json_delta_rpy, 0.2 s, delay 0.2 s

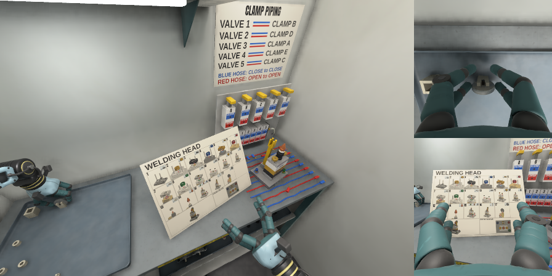R 357 -64 1011, 77 64 7, 64 -77 0, 112, tips 19 -66 131, 19 66 131, -19 66 131, -19 -66 131. L 361 684 887, 13 7 -99, 51 -86 0, 22, tips 19 20 131, 19 -19 131, -19 -29 131, -19 31 131. Base. Camera 136 16 1475, 77 12 -62, 16 -99 0

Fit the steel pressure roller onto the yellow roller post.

{"left": {"grip": 0.08, "thumb": {"thumb_x": 0.0, "thumb_y": -3.1, "thumb_z": 0.0}, "index": {"index_x": 0.0, "index_y": 2.1, "index_z": 0.0}}}
